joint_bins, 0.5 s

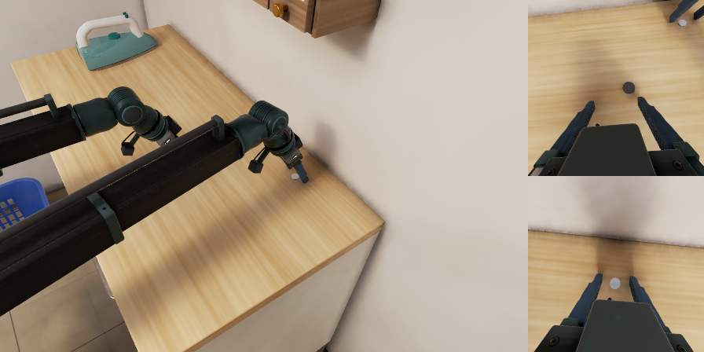R joints -10 225 237 -4 -64 10, 1008 -22 19, 44 1 -90, 1 -100 0, 50. L joints 0 91 132 0 -58 0, 801 170 31, 53 0 -85, 0 -100 0, 80. Torso joints 625. Camera 528 -517 717, 41 55 -73, 82 -57 4

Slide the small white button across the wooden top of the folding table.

128 128 128 128 128 128 159 128 128 128 128 128 128 255 126
